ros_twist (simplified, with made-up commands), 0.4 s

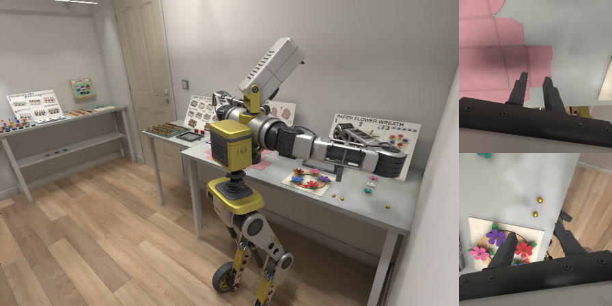R 352 -223 117, 0 0 -100, -71 -70 0, 66. L 305 249 118, 0 0 -100, 6 -100 0, 27. Base. Camera -545 -807 672, 46 79 -40, 85 -52 -4

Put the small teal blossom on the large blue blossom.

right_twist: {linear: {x: 0.000, y: 0.000, z: 0.000}, angular: {x: 0.00, y: 0.00, z: 0.00}}
right_gripper: {position: 0.066}
left_twist: {linear: {x: 0.001, y: -0.002, z: 0.000}, angular: {x: 0.00, y: 0.00, z: 0.00}}
left_gripper: {position: 0.027}
cmd_vel: {linear: {x: 0.017, y: 0.001}, angular: {z: 0.387}}
